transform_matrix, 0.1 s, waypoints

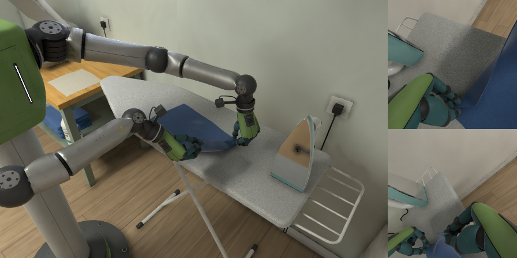R 565 309 987, 32 88 -34, 70 -46 -55, 0, tips 14 40 125, 23 48 125, 6 51 126, -10 43 56, -22 42 51. L 624 480 907, -38 20 -90, -80 43 43, 2, tips 15 -36 125, 25 -54 126, 7 -52 126, -10 -40 66, -21 -39 60. Camera 916 -253 1590, -43 65 -63, 83 55 0
right matrix: 0.645 0.695 0.317 0.565 0.065 -0.463 0.884 0.309 0.761 -0.550 -0.344 0.987; gripper: 0.000; thumb: 0.014 0.040 0.125; index: 0.023 0.048 0.125; middle: 0.006 0.051 0.126; ring: -0.010 0.043 0.056; little: -0.022 0.042 0.051
left matrix: -0.473 -0.795 -0.379 0.624 -0.881 0.427 0.204 0.480 -0.001 0.431 -0.903 0.907; gripper: 0.002; thumb: 0.015 -0.036 0.125; index: 0.025 -0.054 0.126; middle: 0.007 -0.052 0.126; ring: -0.010 -0.040 0.066; little: -0.021 -0.039 0.060

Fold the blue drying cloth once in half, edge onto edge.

right matrix: 0.647 0.697 0.310 0.566 0.066 -0.456 0.888 0.309 0.760 -0.554 -0.341 0.986; thumb: 0.019 0.073 0.108; index: 0.019 0.033 0.118; middle: 0.005 0.035 0.116
left matrix: -0.472 -0.796 -0.379 0.624 -0.882 0.424 0.207 0.481 -0.004 0.432 -0.902 0.907; gripper: 0.000; thumb: 0.018 -0.068 0.112; index: 0.019 -0.036 0.120; middle: 0.004 -0.037 0.118; ring: -0.010 -0.040 0.063; little: -0.020 -0.039 0.057
